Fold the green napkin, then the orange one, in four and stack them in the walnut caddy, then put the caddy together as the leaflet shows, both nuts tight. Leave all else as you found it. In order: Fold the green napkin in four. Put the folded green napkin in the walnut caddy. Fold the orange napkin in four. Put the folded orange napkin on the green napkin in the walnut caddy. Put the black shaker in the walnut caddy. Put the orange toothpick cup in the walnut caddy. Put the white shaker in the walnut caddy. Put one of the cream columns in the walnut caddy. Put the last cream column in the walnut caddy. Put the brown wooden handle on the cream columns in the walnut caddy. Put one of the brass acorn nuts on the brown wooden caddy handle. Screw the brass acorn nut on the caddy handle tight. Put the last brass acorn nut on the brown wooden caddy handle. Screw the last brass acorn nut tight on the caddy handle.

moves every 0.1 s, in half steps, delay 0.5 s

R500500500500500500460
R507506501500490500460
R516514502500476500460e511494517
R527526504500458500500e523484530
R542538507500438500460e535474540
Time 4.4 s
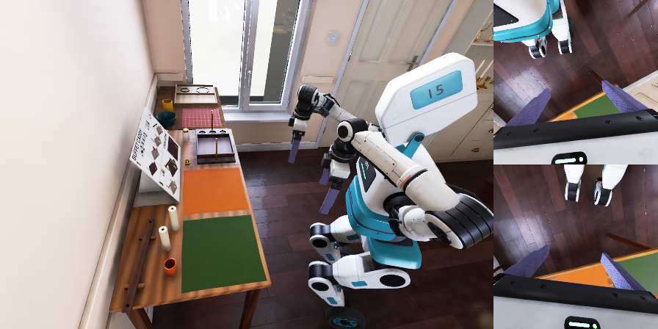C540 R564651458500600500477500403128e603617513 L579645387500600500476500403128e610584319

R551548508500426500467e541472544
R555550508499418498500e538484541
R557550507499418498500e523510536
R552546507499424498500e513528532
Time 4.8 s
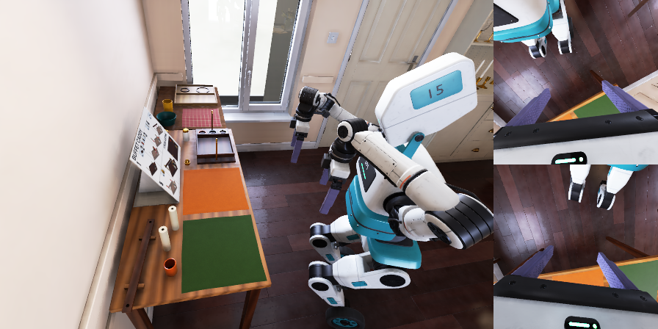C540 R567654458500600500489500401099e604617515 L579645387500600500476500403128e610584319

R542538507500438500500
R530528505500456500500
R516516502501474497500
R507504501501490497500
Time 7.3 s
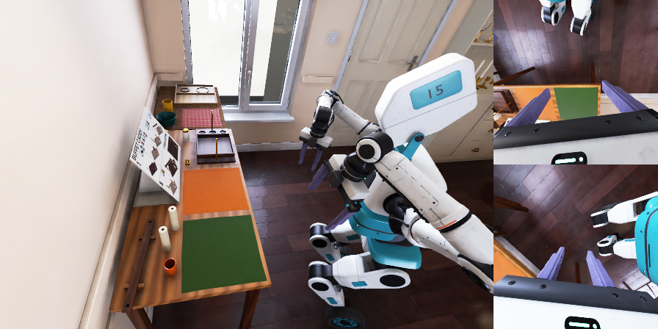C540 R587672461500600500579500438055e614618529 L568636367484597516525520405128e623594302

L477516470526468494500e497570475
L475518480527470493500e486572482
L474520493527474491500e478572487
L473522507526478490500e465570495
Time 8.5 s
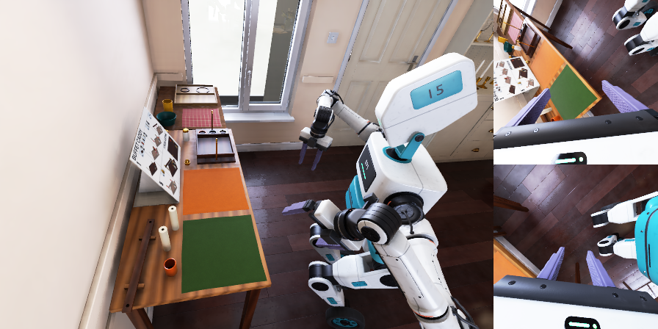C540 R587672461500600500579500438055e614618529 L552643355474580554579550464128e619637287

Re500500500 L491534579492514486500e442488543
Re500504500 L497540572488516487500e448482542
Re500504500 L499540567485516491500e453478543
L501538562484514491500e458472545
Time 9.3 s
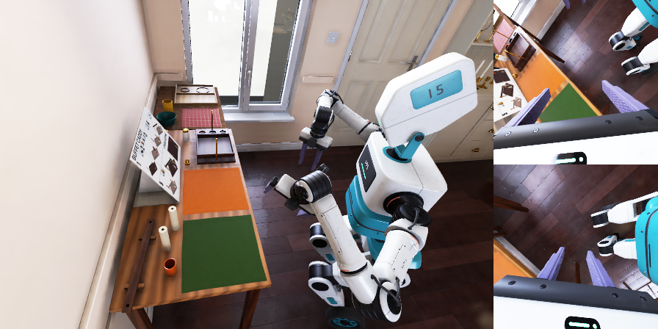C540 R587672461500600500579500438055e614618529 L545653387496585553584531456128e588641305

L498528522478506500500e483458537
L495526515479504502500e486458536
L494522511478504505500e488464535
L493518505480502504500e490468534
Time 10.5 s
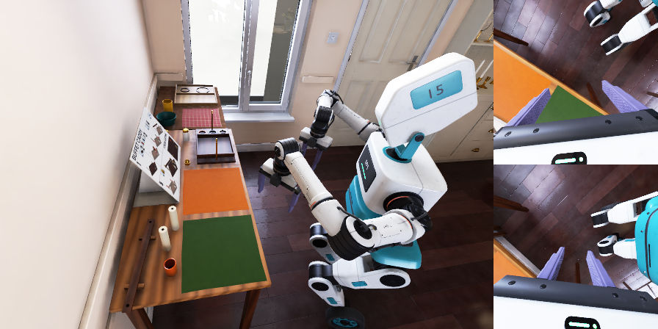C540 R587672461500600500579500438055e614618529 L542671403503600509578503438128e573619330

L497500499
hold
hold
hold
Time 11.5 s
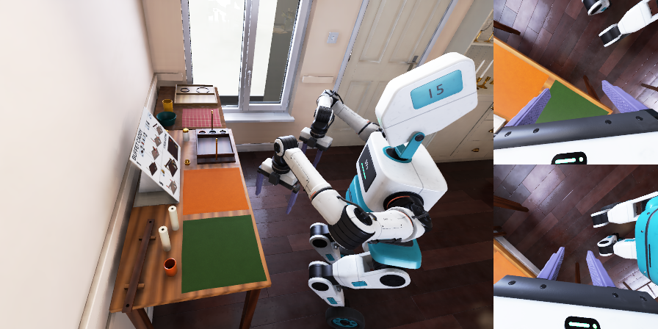C540 R587672461500600500579500438055e614618529 L540672402500600500579500439128e573614335

B556501519
B561501521
B565501522
B567501523
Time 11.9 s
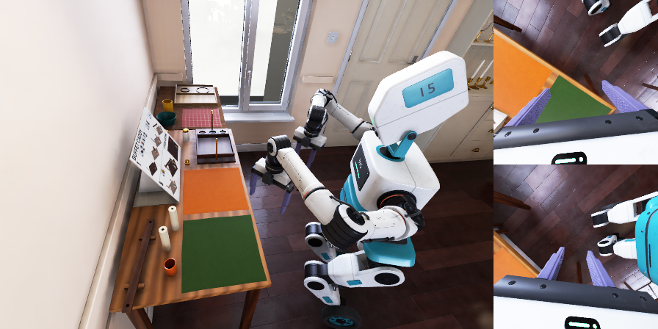C540 R577672461500600500580500440055e604618530 L533672401499600500580501440128e566614335

B567502523
L502500499 B565502523
B562501522
B558501520
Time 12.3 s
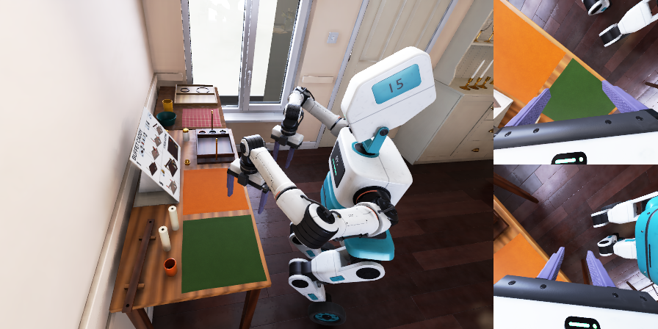C540 R552672461500600500583500445055e574618531 L510672399500600500583500445128e548614334

B553501518
L500500500 B545501515
B536500512
B526500509
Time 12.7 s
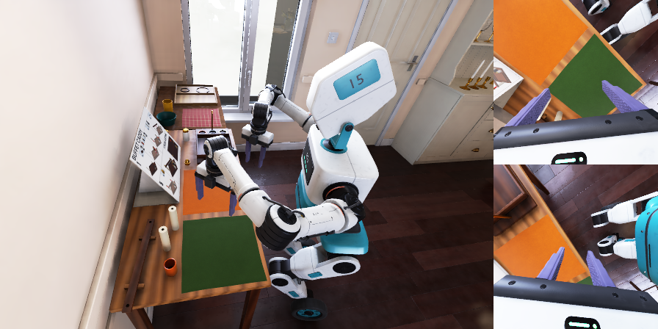C540 R520672459500600500587500451055e537618530 L483672393500600500587500451128e525614332

B517500506
B507500503
B501500508
B499500519
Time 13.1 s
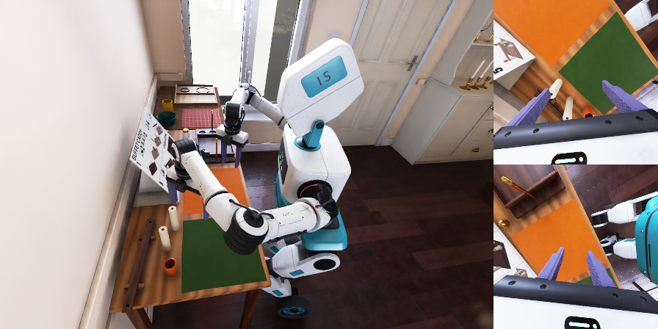C540 R495672455500600500590500456055e508618528 L462672388500600500590500456128e507614329

B500500533
B500500545
R499500498 L501500497 B500500556
B500500564
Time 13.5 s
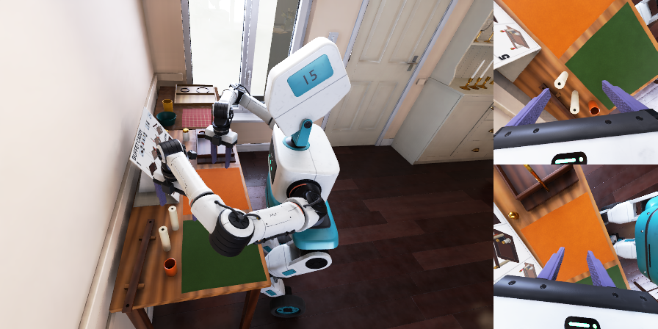C540 R486672454500600500590500457055e498618527 L454672386500600500591500458128e501614328

R499500498500498500500 B501500570
B501500573
B500500574
L502500499 B500500573
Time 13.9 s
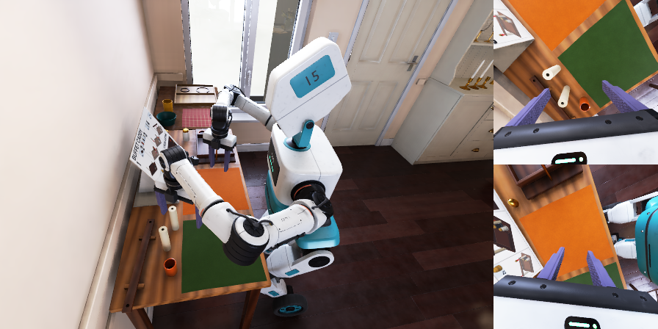C540 R485672446500600500594500466055e490618519 L459672375500600500594500466128e511614321

B500500568
B500500561
L498500501 B500500551
B500500540
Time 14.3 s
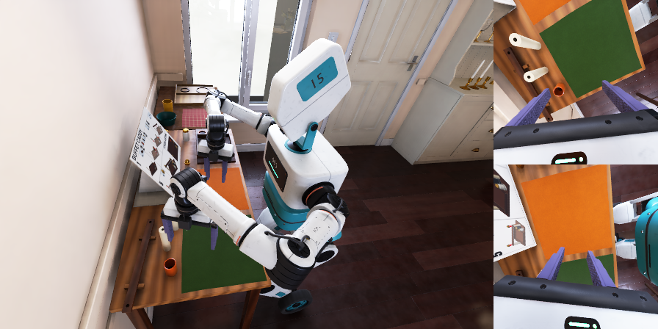C540 R483672429500600500599500484055e473618499 L471672355500600500599500484128e535614310

B500500528
R499500503 L499500503 B500500514
hold
hold
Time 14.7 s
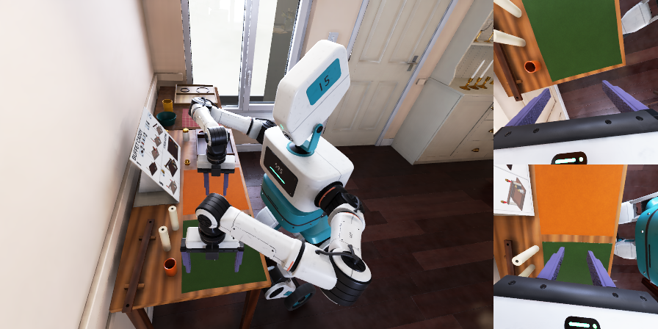C540 R486672407500600501600500508055e461618477 L491672333500600500600500507128e561614304

L498500501
hold
R500500500500502500500
hold
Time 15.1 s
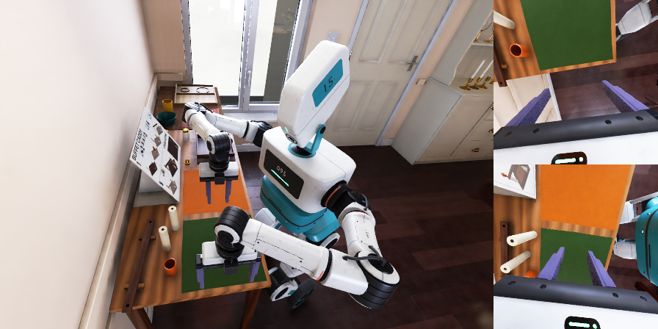C540 R488672400500600501599500517055e457618466 L500672326500600500599500516128e572614304

hold
R500518500 L498518512500500500460
R502538499 L497538525500500500460
R502558499 L496558538500500500460
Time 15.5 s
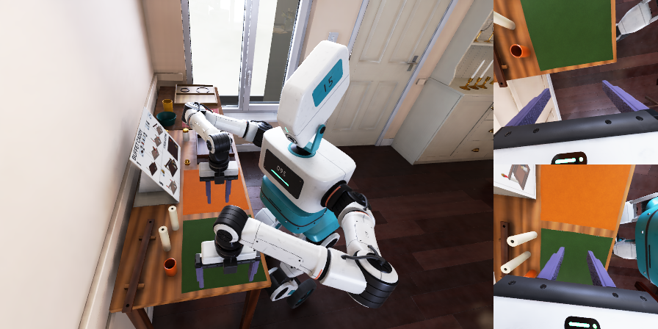C540 R488672400500600500599500517055e457618467 L500672326500600500599500516128e571614304

R502572499 L495572547
R502582499500498500500 L496582553500500500460
R502582499 L496582553500500500460
R502574499e494530502 L495574547502500499468
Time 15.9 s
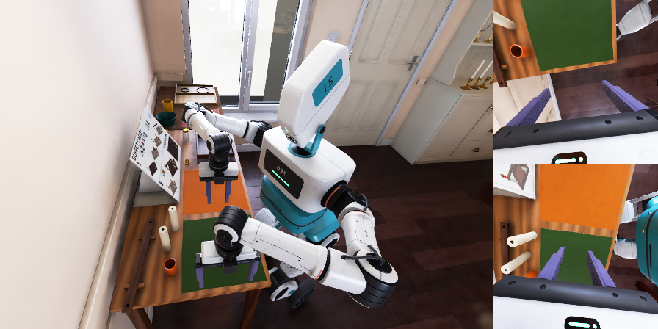C540 R488673400500600500599500516055e456619467 L500673327500600500599500516128e571614304

R503562501 L496562538
R502546499 L497546525e486514503
R502534499 L500536511501498502500e493506503
R500528500 L499530503e497510499
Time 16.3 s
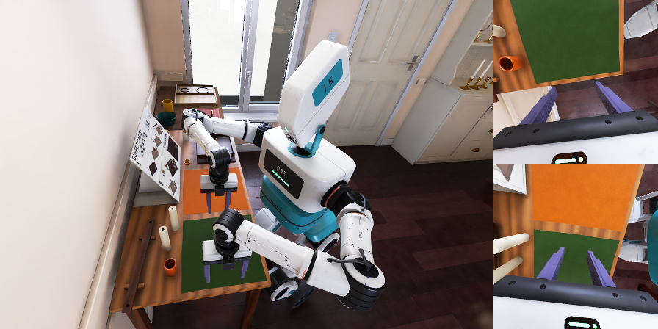C540 R488686400500600501599500516055e455627466 L499686335500600500599500516094e566620304

R500526500 L500526500
R500516500 L500514500
hold
hold
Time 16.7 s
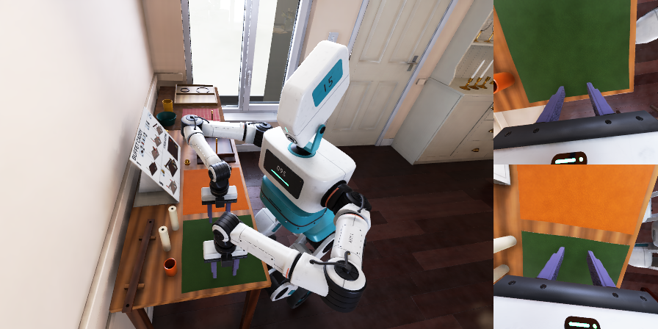C540 R489702400500600501599500517055e454633466 L498702345501600500599499516055e561625305

R500502500 L500502500
R500504500 L500504500
hold
hold
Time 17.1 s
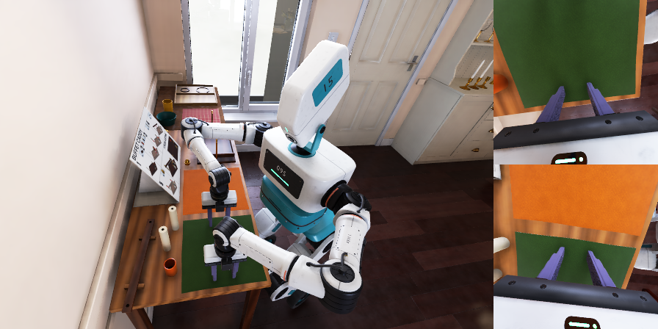C540 R489707400500600501599500517055e454636466 L498707345500600500599500517055e560627305

hold
R500504500 L500504500
R500504500500500500490 L500504500500500500490
R500504500500500500490 L500504500500500500490
R500504500500500500490 L500504500500500500490
hold
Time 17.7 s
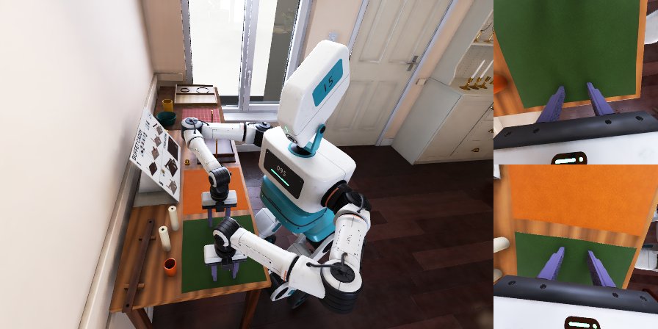C540 R489708400500600500599500517055e454636466 L498708345500600500599500517055e560627305

R500504500500500500490
R500504500500500500490
R500504500500500500490 L500504500500500500490
R500504500500500500490 L500504500500500500490
R500504500500500500490 L500504500500500500490
R499504503500500500490 L500504500500502500490
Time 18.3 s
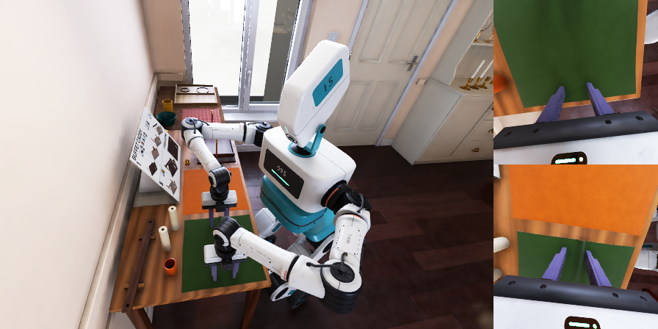C540 R489708400500600500599500517046e454636466 L498708345500600500599500517051e560627305

R499504503500500500490 L500504500500502500490
R500504500500500500492 L499504498500500500490
R500504500502500499492 L499504498500500500490
R500504500502500499495 L500504500500500500491
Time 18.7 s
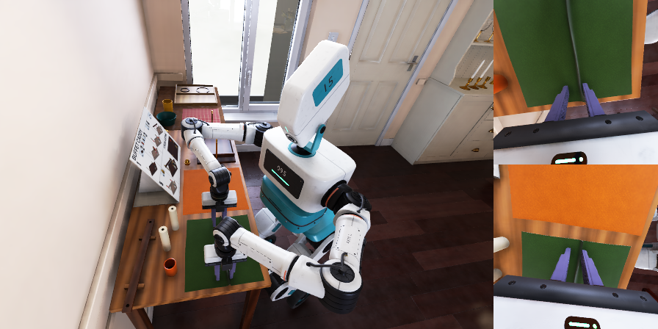C540 R489708399500600500599500517026e454636466 L498708346500600500599500517035e560627305

L500504500500500500492
hold
L500504500500500500495
hold
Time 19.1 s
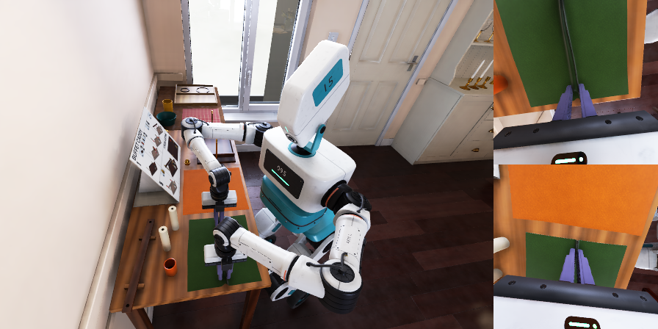C540 R489708399500600500599500516006e454636466 L498708345500600500599500517015e560627305

hold
hold
R501502502 L500502500
R501492502e500488500 L500492500e500488500
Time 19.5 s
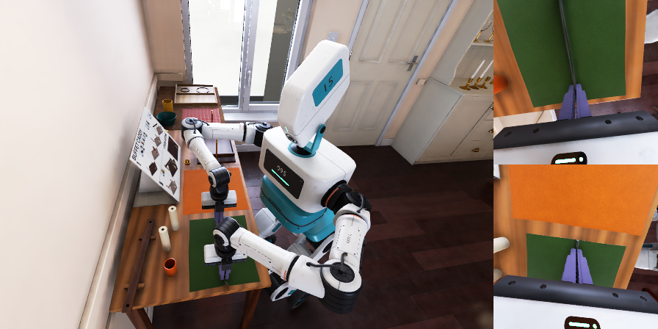C540 R489708399500600500599500516002e454636466 L498708346500600500599500517002e560627305

R500474500e500472500 L500474500e500472500
R500458500e500460500 L499458498e500460500
R500450500e500454500 L499450498e500454500
R500448500e500452500 L500448500e500452500
R500452500e500454500 L500450500e500454500
R500454500e500454500 L500454500e500456500
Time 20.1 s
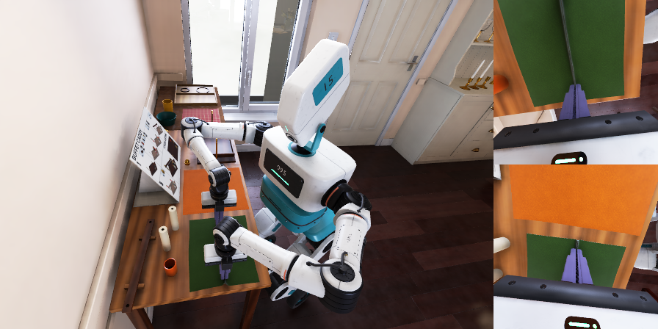C540 R489706400500600500599500516002e454635466 L498706346500600500599500517002e560626305

R500458500e500456500 L500460500e500458500
R500460500e500460500 L500462500e500458500
R500462500e500460500 L500462500e500458500
R500460500e500460500 L500460500e500458500
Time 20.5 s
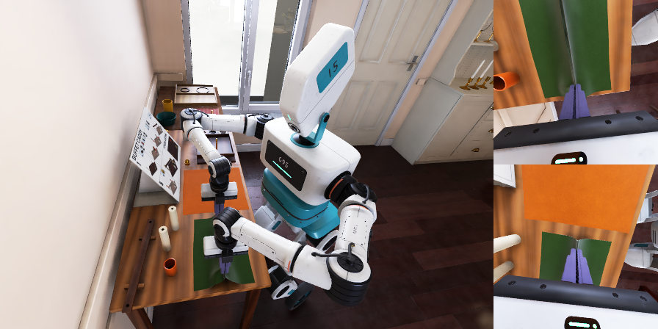C540 R489695400500600500599500516002e454625466 L498695345500600500599500517002e560616305

R500462500e500460500 L500462500e500460500
R500470500e500464500 L500470500e500466500
R500484500e500478500 L500484500e497478499
hold
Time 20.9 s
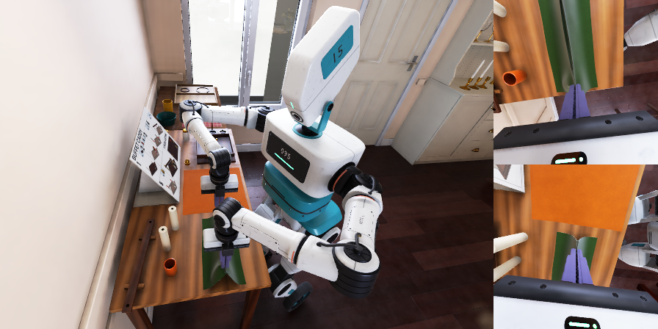C540 R489687400500600500599500516002e454616466 L498687345500600500599500517002e560607305

hold
hold
hold
hold
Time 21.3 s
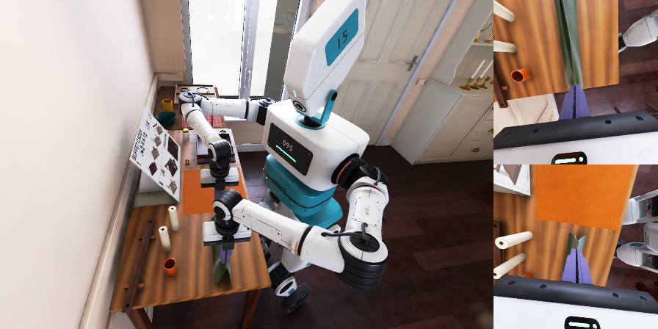C540 R489679400500600500599500517002e454607466 L498679345500600500599500517002e560598305

hold
hold
hold
hold
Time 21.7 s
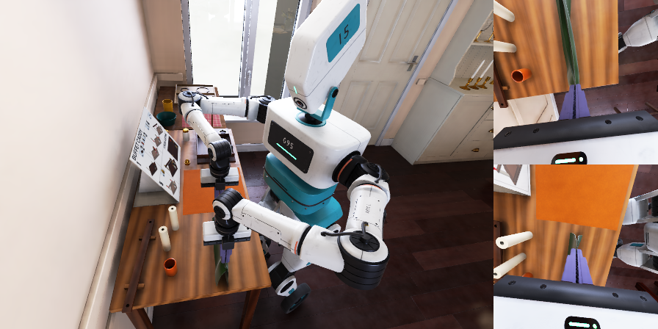C540 R489679400500600500599500516002e454607466 L498679345500600500599500517002e560597305

R500478500 L502478499
R498456501 L499454498
R494446500 L495444498
R485452500 L486452497
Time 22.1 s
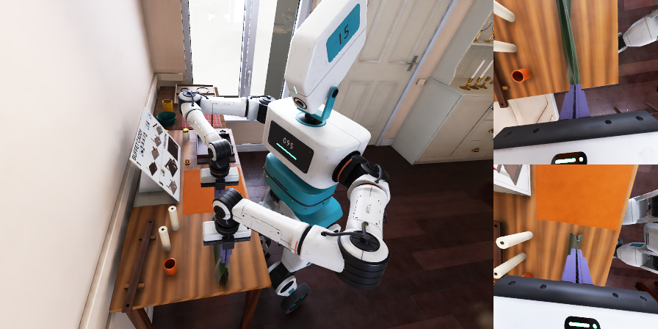C540 R489678400500600500599500516002e454607466 L498678346500600500599500517002e560597305

R471488497 L470488495
R461526494 L460528492
R477550496 L479552496
R504556500 L506556500
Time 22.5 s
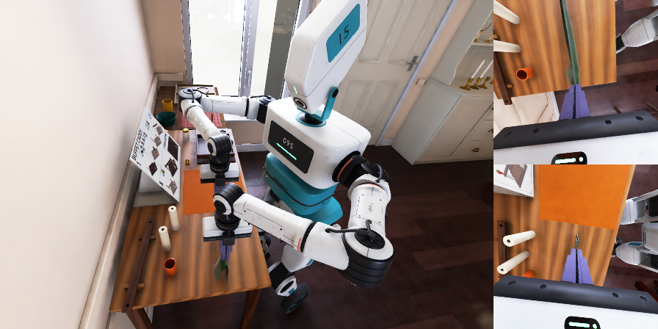C540 R489672400500600500599500516002e454604466 L498672345499600500599501517002e561595305

R530554505 L530552505
R544550508 L543548506
R549546508 L548548507e527514482
R549546508e503518480 L551546508e524512486
